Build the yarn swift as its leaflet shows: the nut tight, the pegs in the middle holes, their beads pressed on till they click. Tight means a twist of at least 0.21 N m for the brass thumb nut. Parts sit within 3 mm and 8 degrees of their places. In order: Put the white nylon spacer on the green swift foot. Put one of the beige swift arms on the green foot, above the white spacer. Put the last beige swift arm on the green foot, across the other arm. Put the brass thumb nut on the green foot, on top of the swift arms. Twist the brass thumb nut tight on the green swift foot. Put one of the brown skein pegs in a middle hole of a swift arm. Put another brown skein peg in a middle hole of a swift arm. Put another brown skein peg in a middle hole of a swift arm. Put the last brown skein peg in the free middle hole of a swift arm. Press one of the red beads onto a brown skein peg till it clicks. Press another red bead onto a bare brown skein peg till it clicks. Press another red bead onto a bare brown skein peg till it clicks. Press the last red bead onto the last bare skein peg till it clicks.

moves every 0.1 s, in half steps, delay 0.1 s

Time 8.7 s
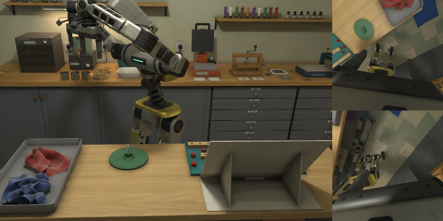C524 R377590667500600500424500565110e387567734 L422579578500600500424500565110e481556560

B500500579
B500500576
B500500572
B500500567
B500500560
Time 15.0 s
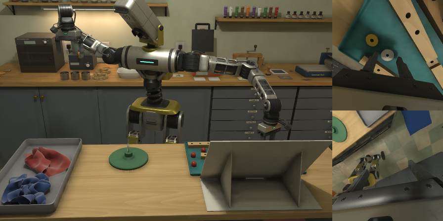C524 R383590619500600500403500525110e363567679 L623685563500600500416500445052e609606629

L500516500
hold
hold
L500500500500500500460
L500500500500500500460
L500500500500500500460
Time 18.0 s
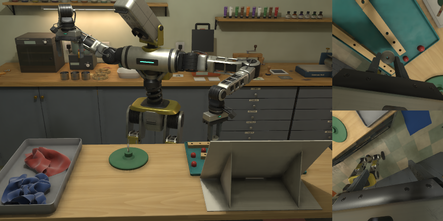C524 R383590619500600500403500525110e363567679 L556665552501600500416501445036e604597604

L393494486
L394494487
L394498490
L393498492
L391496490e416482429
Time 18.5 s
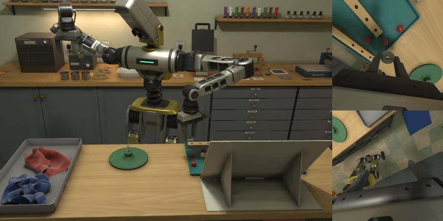C524 R383590619500600500403500525110e363567679 L527664549501600500416501445036e589590580

L393496489e412482437
L394496487
L393498489
L391498487
L393498486
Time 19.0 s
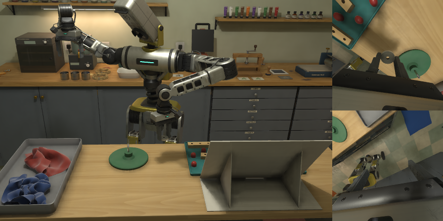C524 R383590619500600500403500525110e363567679 L498663546501600500416501445036e565587563

L394498485
L398498486
L406496488e410504489
L421496489e421502495
L437496491e439502500
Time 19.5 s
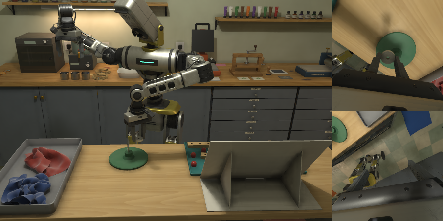C524 R383590618500600500403500525110e363567679 L471663543501600500416501445036e539589557

L456498495
L472500496
L486500497
hold
hold
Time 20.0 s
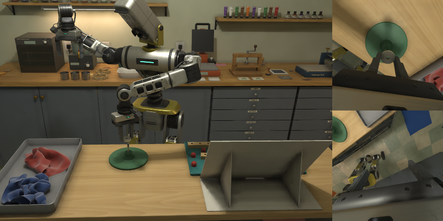C524 R383590619500600500403500525110e363567679 L460662541500600500416500445036e528589557

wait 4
L501502501
L503506503
L504510502
L504512502
L504510504
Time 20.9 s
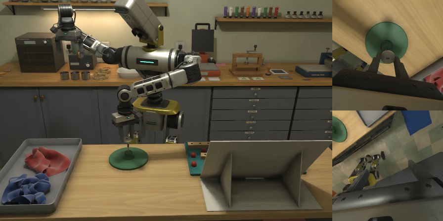C524 R383590619500600500403500525110e363567679 L460663541500600500416500445036e528590557

L504510504
L503510503
L501512501
L500512500
L500512500
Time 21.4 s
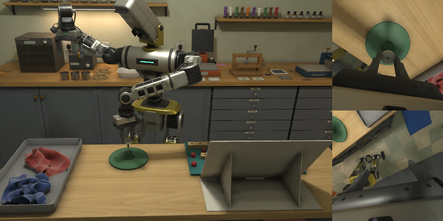C524 R383590619500600500403500525110e363567679 L461666542500600500416500445036e529591557

L500512500
L500512500
L500510500
L500510500
L500512500
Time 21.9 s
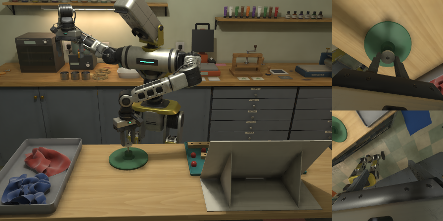C524 R383590619500600500403500525110e363567679 L461669542500600500416500445036e529593557

L500512500
L500512500
L500512500
L500512500
L500512500
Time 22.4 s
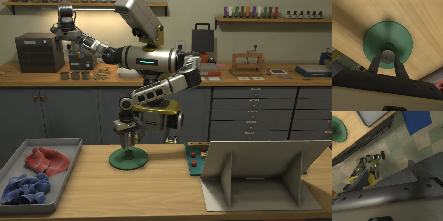C524 R383590619500600500403500525110e363567679 L461672542500600500416500445036e528595557

L500512500
L500510500
L500510500
L500512500
L500512500
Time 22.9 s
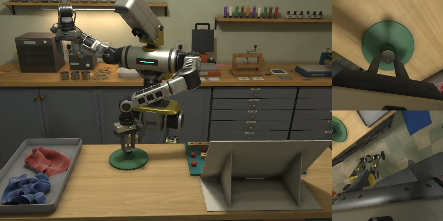C524 R383590619500600500403500525110e363567679 L461675542500600500416500445036e528596557

L500512500
L500510500
L500506500
hold
hold
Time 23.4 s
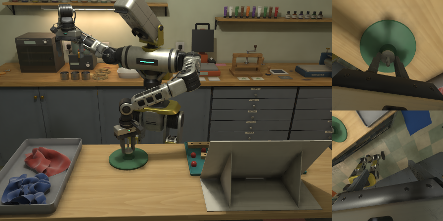C524 R383590619500600500403500525110e363567679 L461678542500600500416500445036e527598557

L500500500500500500514
hold
hold
hold
L500494500
L500470500
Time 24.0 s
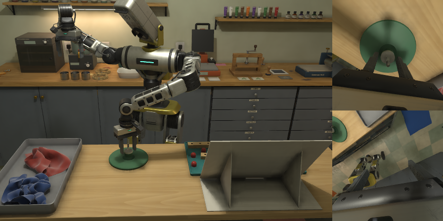C524 R383590619500600500403500525110e363567679 L461678542500600500416500445050e527598557

L501446499500498500500
L507432499500492500500
L521436502500482500500
L552458500500454500500
L581484501501426499493e576470505
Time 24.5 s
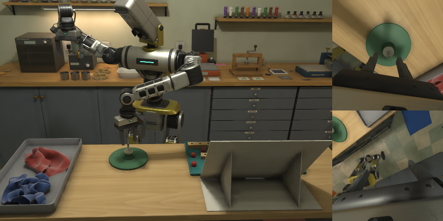C524 R383590619500600500403500525110e363567679 L463665542500600500420500440050e531591557

L596498500501412499500
L599500500500408500500
L600502501500406500500
L600502501500406500500
L602502500501406499500
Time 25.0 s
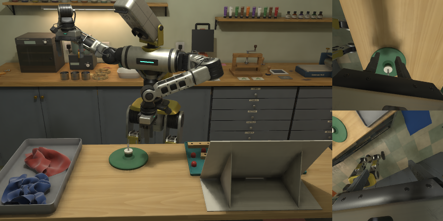C524 R383590619500600500403500525110e362567679 L487663542500600500484500401043e554586560

L602500500500406500500e587492539
L600502501500406500500
L600502501500406500500
L600504501501406499500
L600504501501408499500
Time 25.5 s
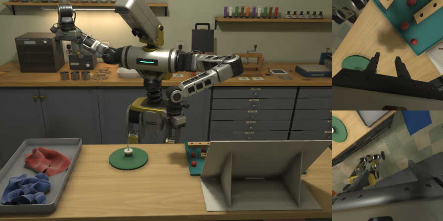C524 R383590619500600500403500525110e363567679 L514664542499600499565500424043e577585570

L600504498501408499500e568510560
L602506500500406500500e558512561
L600506501500406500500e555526564
L600508501501408499500e554538565
L602510500501408499500e541530560
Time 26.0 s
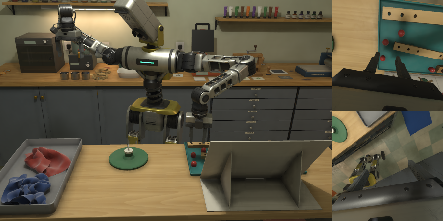C524 R383590619500600500403500525110e363567679 L544665542499600500600501509043e598592590

L602514500501406499500
L599514500499406499500
L599518500499408499500
L595522501500412500500
L588522499500418500500
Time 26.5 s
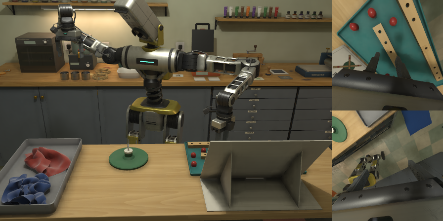C524 R383590619500600500403500525110e362567679 L571669542500600500558500581043e605597605

L574520499501432499500
L558518500501446499500
L541512500499462499500
L525508501499476499500
L511504500
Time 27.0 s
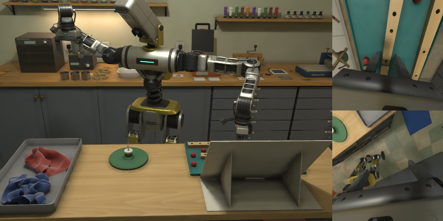C524 R383590618500600500403500525110e362567679 L586673542500600500512500599043e606599609

L503502500500498500500
L500500500
hold
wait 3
L503518500
L506536500
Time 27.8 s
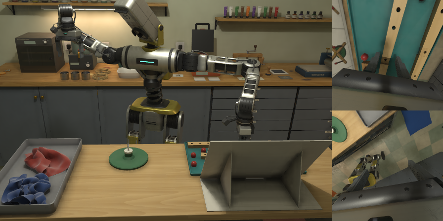C524 R383590619500600500403500525110e362567679 L587674542500600500508500600043e606599609

L504546502
L501544499
L500536500
L500528500
L500516500
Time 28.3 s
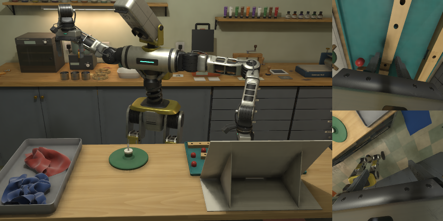C524 R383590618500600500403500525110e362567679 L588684542500600500508500600043e605599606

hold
hold
L500500500500500500460
L500500500500500500460
L500500500500500500460
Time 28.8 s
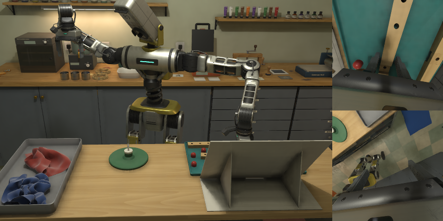C524 R383590619500600500403500525110e362567679 L588686542500600500508500600042e605599605

L500500500500500500490
L500500500500500500490
L500500500500500500490
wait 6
L500474500
L494446500
L476428501
L455426502
